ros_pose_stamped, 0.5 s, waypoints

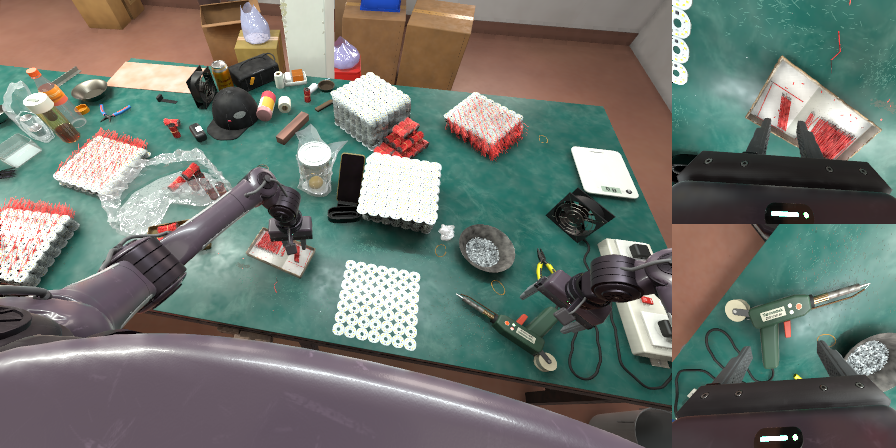R 420 -425 857, 0 0 -100, 61 80 0, 93. L 501 216 785, 0 0 -100, -28 96 0, 36. Base. Head 12 58. Camera 123 13 1566, 52 11 -85, 21 -98 0
right_pose: {position: {x: 0.4205, y: -0.4251, z: 0.8572}, orientation: {x: 0.320, y: 0.947, z: 0.001, w: 0.000}}
right_gripper: {position: 0.0933}
left_pose: {position: {x: 0.5005, y: 0.2155, z: 0.7850}, orientation: {x: 0.141, y: -0.990, z: 0.002, w: 0.000}}
left_gripper: {position: 0.0363}
base: {forward: 0.0000, left: 0.0000, turn_left: 0.000}
head: {pan: 0.210, tilt: 1.011}

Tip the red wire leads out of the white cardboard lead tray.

right_pose: {position: {x: 0.4206, y: -0.4249, z: 0.8572}, orientation: {x: 0.320, y: 0.947, z: 0.001, w: 0.001}}
left_pose: {position: {x: 0.4916, y: 0.2102, z: 0.7788}, orientation: {x: 0.123, y: -0.992, z: 0.002, w: 0.001}}
base: {forward: -0.0002, left: -0.0002, turn_left: 0.001}
head: {pan: 0.208, tilt: 1.010}
